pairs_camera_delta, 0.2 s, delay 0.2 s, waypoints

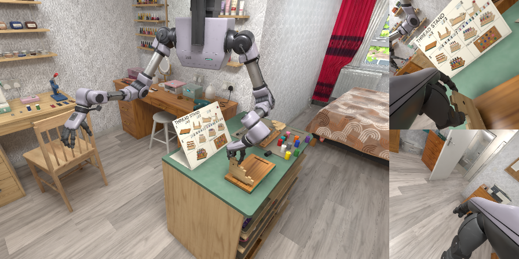R -571 51 1005, -2 87 49, -39 45 -80, 96, tips 15 -12 123, 26 105 124, 5 106 125, -16 106 122, -40 102 103. L 201 156 1020, -3 91 40, 82 26 -52, 27, tips 15 -18 125, 23 -75 126, 5 -45 63, -12 -43 56, -28 -40 51. Base. Camera 1510, 2 -87 -49

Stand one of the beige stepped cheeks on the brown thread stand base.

R: position x=+0 y=+0 z=+0 thumb thumb_x=+0 thumb_y=+0 thumb_z=+0 | L: position x=+0 y=+7 z=+4 rotation rx=-0.5 ry=+0.1 rz=+0.5 grip=-15 thumb thumb_x=+2 thumb_y=-16 thumb_z=-3 index index_x=-1 index_y=+13 index_z=-2 middle middle_x=+0 middle_y=+0 middle_z=+1 ring ring_x=+0 ring_y=+0 ring_z=+1 little little_x=+0 little_y=+0 little_z=+0 | base forward=+0 left=+0 turn_left=+0.0
